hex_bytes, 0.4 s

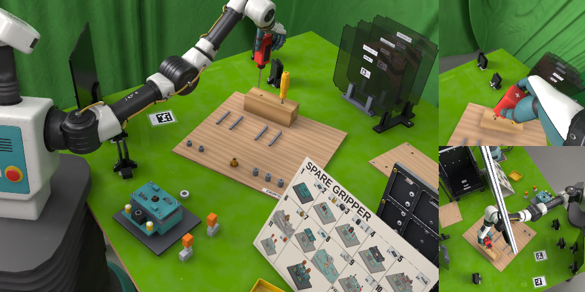R 176 806 1453, -14 98 16, 68 -3 73, 34, tips 21 26 127, 22 76 126, 4 74 127, -13 63 122, -28 66 109. Base. Camera 1088, 2 66 75, 100 -3 0

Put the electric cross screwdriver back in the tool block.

7888537FB800800800CB5800800800800800800800800800800800800800800800800800800
